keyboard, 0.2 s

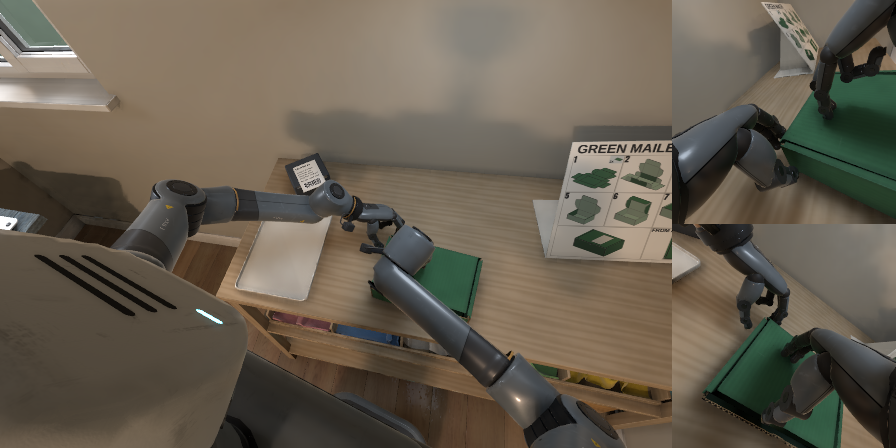R 62 773 382, -8 98 -20, 39 21 89, 82, tips 17 -2 123, 28 95 125, 6 96 124, -13 40 66. L 23 818 496, 20 93 -32, -90 5 -43, 36, tips 16 -20 123, 26 -72 124, 6 -73 124, -13 -40 67. Base. Camera 1649, -12 82 56, 99 15 0

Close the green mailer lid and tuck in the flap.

R> z2 L> x1
